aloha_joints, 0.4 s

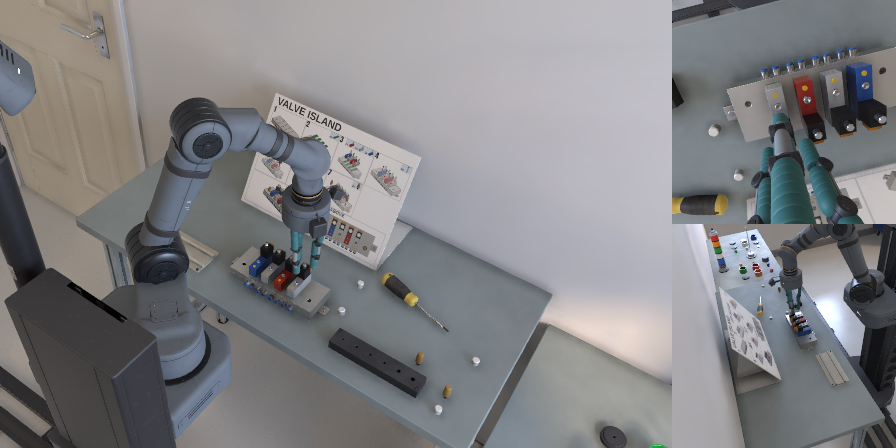R joints -49 81 14 113 -17 62 101, 426 -50 972, 0 0 -100, -49 87 0, 31. Torso joints 734. Base. Camera -434 -607 2087, 63 35 -69, 55 -83 7
[-0.849, 1.421, 0.248, 1.976, -0.289, 1.074, 1.764, 0.24, 0.734, 0.000, 0.000, 0.000]

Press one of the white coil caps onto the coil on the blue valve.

[-0.751, 1.436, 0.302, 1.871, -0.308, 1.135, 1.633, 0.22, 0.734, 0.000, 0.000, 0.000]
